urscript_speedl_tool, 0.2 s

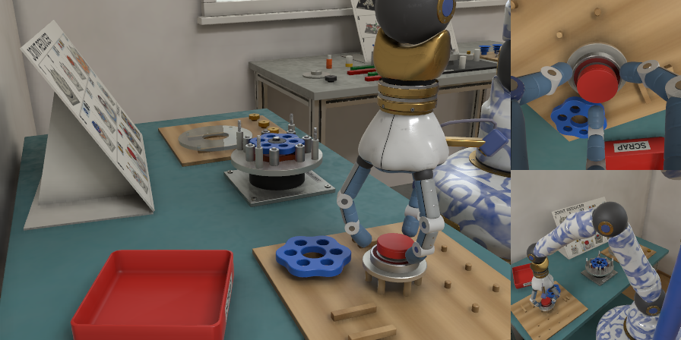R 150 293 545, -1 100 0, -66 -1 -76, 52, tips 0 -34 147, 30 17 146, -29 17 146. Base. Camera 361, -1 36 93, 100 3 0

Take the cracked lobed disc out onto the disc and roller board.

speedl(in_tool([0.001, -0.002, -0.056, 0.00, 0.00, 0.00]), a=5)
rq_move(154)
set_thumb([0.000, 0.000, 0.000])
set_index([0.000, 0.000, 0.000])
set_middle([0.000, 0.000, 0.000])
set_base([0.000, 0.000, 0.00])
